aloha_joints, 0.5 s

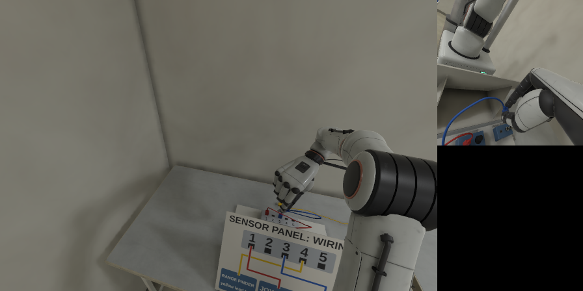R joints 8 29 87 -100 -139 83, 486 35 243, -19 18 -96, -73 63 26, 2, tips 21 49 176, 23 80 178, 9 64 89, -15 61 80, -31 59 72. Torso joints 532. Base. Camera 27 177 815, 79 19 -58, 24 -97 0
[0.136, 0.513, 1.526, -1.738, -2.421, 1.455, 0.02, 0.021, 0.049, 0.176, 0.023, 0.080, 0.178, 0.009, 0.064, 0.089, -0.015, 0.061, 0.080, -0.031, 0.059, 0.072, 0.532, 0.000, 0.000, 0.000]

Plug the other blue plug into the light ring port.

[0.319, 0.633, 1.354, -1.736, -2.580, 1.985, 0.00, 0.023, 0.063, 0.172, 0.025, 0.065, 0.173, 0.009, 0.064, 0.089, -0.015, 0.062, 0.080, -0.030, 0.059, 0.073, 0.531, 0.000, 0.000, 0.000]
